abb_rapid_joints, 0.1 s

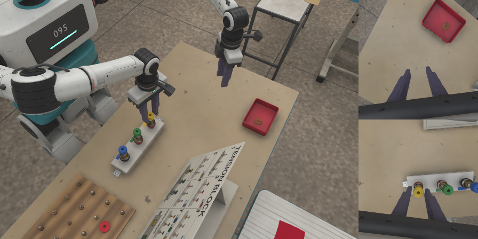R joints 108 -3 -112 87 -70 70 90, 404 69 87, 0 0 -100, -15 -99 0, 37. L joints 107 49 -111 79 103 -84 75, 534 338 130, 0 0 -100, 73 -68 0, 44. Torso joints 380. Base. Camera 801 -361 915, -30 48 -83, 82 58 3
T_ROB_R: MoveAbsJ [107.7,-2.5,-111.7,86.7,-69.7,69.8,90.5], vmax, fine, tool0;
T_ROB_R: g_MoveTo 36.7;
T_ROB_L: MoveAbsJ [107.2,48.6,-111.2,79.5,102.6,-84.3,75.4], vmax, fine, tool0;
T_ROB_L: g_MoveTo 43.9;
Set_torso [379.5];
Set_base [0.0,0.0,0.0];

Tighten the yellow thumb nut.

T_ROB_R: MoveAbsJ [105.7,-1.7,-109.4,86.7,-72.3,71.9,66.7], vmax, fine, tool0;
